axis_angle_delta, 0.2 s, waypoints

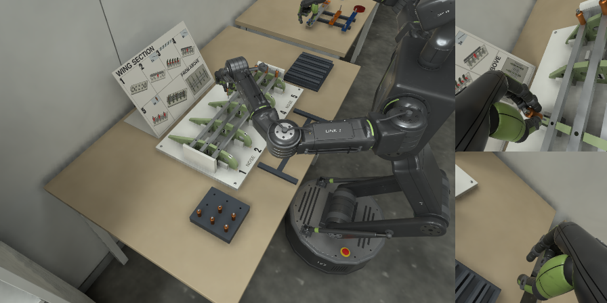R 475 -446 183, 0 1 -100, 100 -1 0, 11, tips 15 28 125, 15 65 126, 7 43 74, -10 40 66, -22 39 60. L 621 81 118, 7 -2 -100, -65 76 -6, 3, tips 15 -39 124, 24 -57 125, 5 -58 124, -10 -43 56, -22 -42 51. Base. Camera 239 909 884, 26 -56 -78, -90 -43 0

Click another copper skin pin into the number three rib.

right position: 0.0 0.0 0.0; rotation: -0.92 0.36 -0.16 0.1; gripper: 1.2; thumb: 0.0 0.0 0.0; index: 0.0 0.0 0.0; middle: -0.1 0.1 0.0; ring: 0.0 0.0 0.0; little: 0.1 0.0 0.0
left position: -0.5 0.2 -1.4; rotation: 0.91 0.42 -0.06 0.3; gripper: 0.0; thumb: 0.2 -1.2 -0.4; index: -0.2 0.7 -0.3; middle: 0.1 0.5 -0.2; ring: 0.0 0.1 0.0; little: 0.1 0.0 0.0
base: 0.0 0.0 0.0
